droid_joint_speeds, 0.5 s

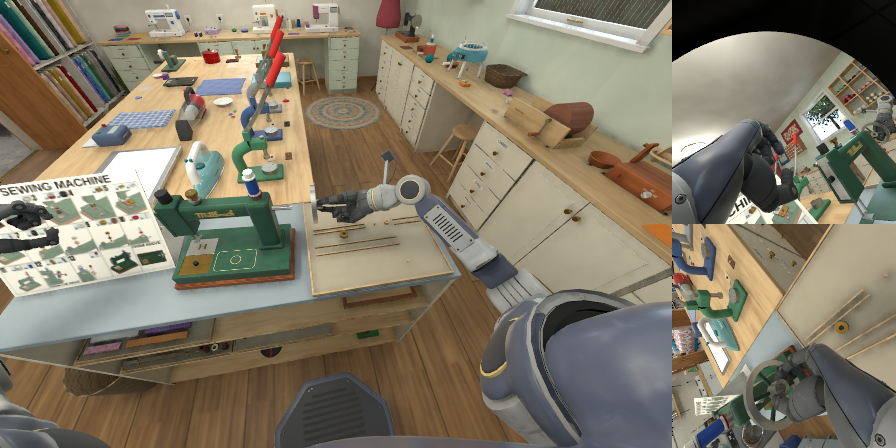R joints 54 51 -72 92 88 -58 102, 542 -64 194, 10 99 1, 49 -5 -87, 17, tips 14 30 124, 25 61 125, 7 63 126, -10 43 56, -22 42 51. L joints 58 74 -27 7 126 -115 -94, 515 484 273, 46 -79 -41, -23 34 -91, 12, tips 17 -28 106, 17 -66 108, 6 -43 74, -10 -40 66, -21 -39 59. Torso joints 647. Base. Head -11 50. Camera 110 -14 624, 63 -13 -77, -20 -98 0

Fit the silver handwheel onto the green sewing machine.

[-0.20, 0.00, -0.02, 0.03, -0.18, 0.12, 0.22, 0.98, 0.000, 0.000, 0.000, 0.000, 0.000, 0.000, 0.000, 0.000, 0.000, 0.000, 0.000, 0.000, 0.000, 0.000, 0.000, 0.00, -0.01, 0.00, 0.02, 0.00, 0.00, 0.01, 0.88, 0.000, 0.000, 0.000, 0.000, 0.000, 0.000, 0.000, 0.000, 0.000, 0.000, 0.000, 0.000, 0.000, 0.000, 0.000, -0.001, 0.000, 0.000, 0.000, 0.00, 0.00]
